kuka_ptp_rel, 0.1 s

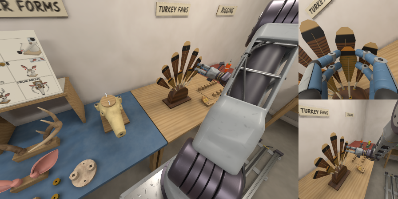R joints 71 44 99 105 78 -22, 712 -547 278, 100 0 -2, -1 -84 -55, 34, tips 18 -25 146, 18 25 146, -18 25 146, -18 -25 146. Torso joints 430. Base. Camera 276 147 590, 65 -38 -65, -51 -86 0

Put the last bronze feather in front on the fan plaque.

GRIP(19.3)
SET_ring({ring_x 0.0, ring_y 0.0, ring_z 0.9})
